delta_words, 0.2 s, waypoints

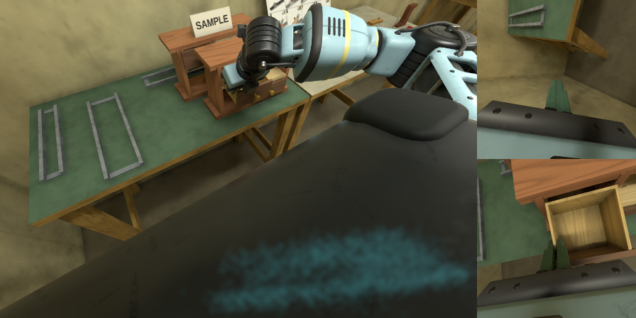R -11 358 485, -29 83 48, 86 1 50, 5. L -619 421 -14, -28 70 66, 37 71 -60, 0. Base. Head -32 57. Camera 538, 0 84 54, 100 0 0

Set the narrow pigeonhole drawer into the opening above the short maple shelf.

R left 3 up 3 away 5 tipnear 3 tipright 1 close 5 L right 0 B500500500 E501500
